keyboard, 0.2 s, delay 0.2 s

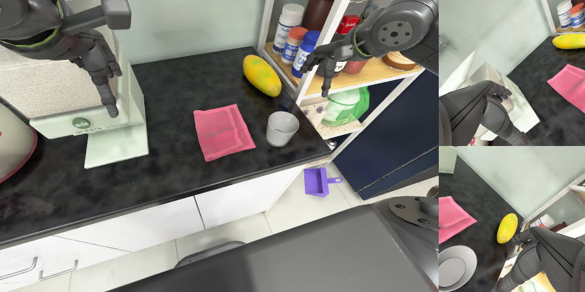R 240 295 401, 0 100 0, -28 0 96, 81, tips 13 -10 103, 18 89 104, 3 90 105, -11 90 102, -24 88 86. L -167 190 238, 0 100 0, 28 0 -96, 81, tips 13 10 103, 18 -89 104, 3 -89 105, -11 -90 102, -24 -88 86. Camera 477, 0 83 56, 100 0 0

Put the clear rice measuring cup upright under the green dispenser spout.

R> d1 L> d38 w12
